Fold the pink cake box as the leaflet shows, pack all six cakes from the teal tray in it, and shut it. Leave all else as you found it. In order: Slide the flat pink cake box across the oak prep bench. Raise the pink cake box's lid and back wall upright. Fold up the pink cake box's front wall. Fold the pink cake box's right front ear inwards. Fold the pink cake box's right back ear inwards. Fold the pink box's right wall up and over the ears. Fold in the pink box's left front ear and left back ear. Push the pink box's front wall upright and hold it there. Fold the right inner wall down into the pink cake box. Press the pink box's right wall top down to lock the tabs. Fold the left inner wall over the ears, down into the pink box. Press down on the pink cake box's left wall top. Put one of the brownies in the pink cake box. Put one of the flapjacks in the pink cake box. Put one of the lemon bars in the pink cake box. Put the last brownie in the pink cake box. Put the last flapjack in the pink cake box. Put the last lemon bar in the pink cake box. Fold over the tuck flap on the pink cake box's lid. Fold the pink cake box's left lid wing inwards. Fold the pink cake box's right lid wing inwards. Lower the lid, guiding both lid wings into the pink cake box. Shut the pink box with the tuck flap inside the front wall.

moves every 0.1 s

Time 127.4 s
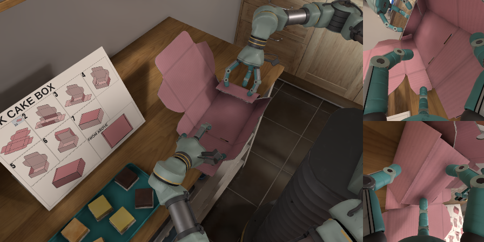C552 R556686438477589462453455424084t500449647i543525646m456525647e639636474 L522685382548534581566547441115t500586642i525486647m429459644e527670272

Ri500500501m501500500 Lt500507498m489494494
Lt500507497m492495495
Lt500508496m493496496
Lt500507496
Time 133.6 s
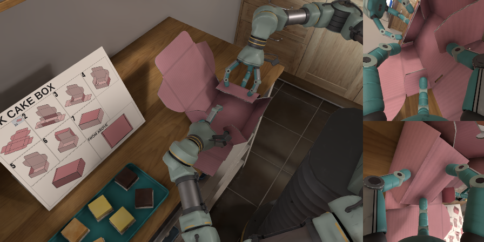C552 R556686438477589461453455424073t500466647i544524647m457525646e639636474 L531687398549535580565546440087t500552646i544474646m456474646e525673284

L511500515
L511499515
L511499515
L511499515
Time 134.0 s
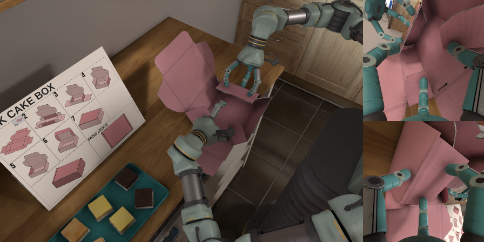C552 R556686438477589461453455424073t500466647i544525647m457525646e639636474 L534688402549535580565546440089t500553646i545474646m455474646e525674288

L509499512i501500500
hold
hold
L502499501
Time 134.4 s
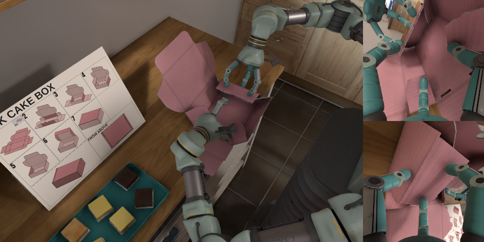C552 R556686438477589461453455424073t500466647i544525647m457525646e639636474 L536688405549535580565546440089t500553646i546474646m455474646e525675290

hold
hold
Lt500503501i502498501m497498501
Lt500513502i511493502m489493502
Lt500522501i520488501m480488501
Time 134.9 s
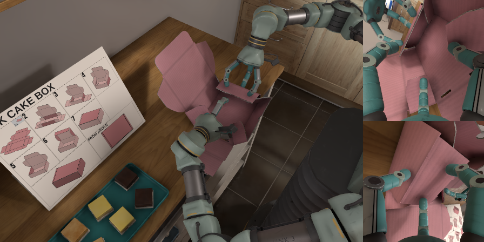C552 R556686438477589461453455424073t500466647i544525647m456525646e639636474 L536688405549534580565546440096t500556647i549472647m452472647e525675290

Lt500522500i520488499m479488499
Lt500517498m482490497
Lt500511497m487493496
Lt500510496m490495496
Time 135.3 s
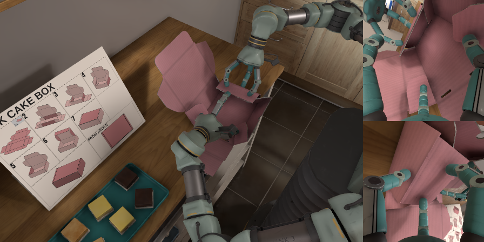C552 R556686438477589461453455424073t500466647i544525647m456525646e639636474 L536688405549534580565546440142t500579647i568460647m431460647e525675290

Lt500509497
Lt500507497m496497498
Lt500502499m498498499
Lm499499500
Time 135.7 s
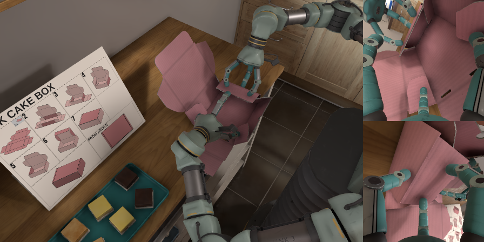C552 R556686438477589461453455424073t500466647i544525647m456525646e639636474 L536688405549534580565546440142t500586644i568460647m427458645e525675290

Lt500499500m500500501
Lt500498501m501500501
Lt500497502m502501501
L501497500t500496502
